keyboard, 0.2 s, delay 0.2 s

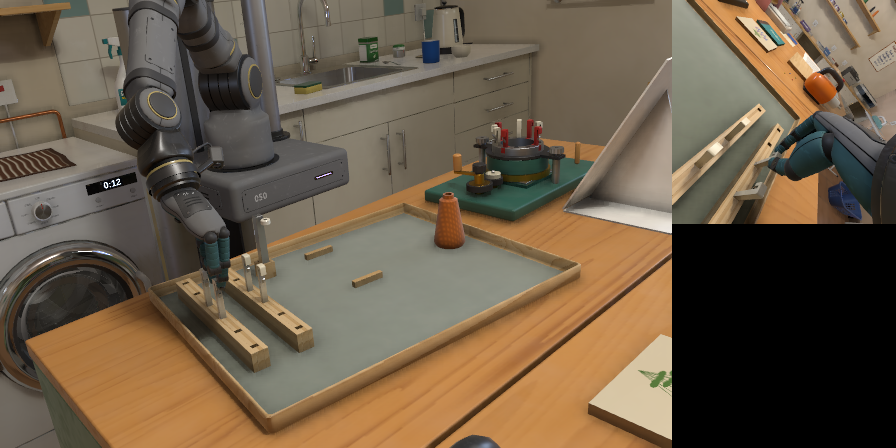R -177 319 675, 0 100 0, 56 0 -83, 2, tips 13 28 104, 14 48 105, 5 37 56. Base. Camera 1264, -3 36 93, 100 9 0

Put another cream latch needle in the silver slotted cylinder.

> r24 x2 thumb -1 -1 0 index -1 1 0
